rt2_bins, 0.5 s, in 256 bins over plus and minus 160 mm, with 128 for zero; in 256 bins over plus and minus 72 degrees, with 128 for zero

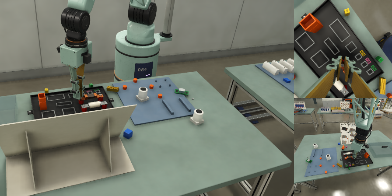R 544 -504 856, 1 -1 -100, -70 72 -1, 9. Base. Camera 1671 -719 1617, -74 37 -56, 38 92 10

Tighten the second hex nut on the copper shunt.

0 129 127 128 128 128 141 220 128 128 128
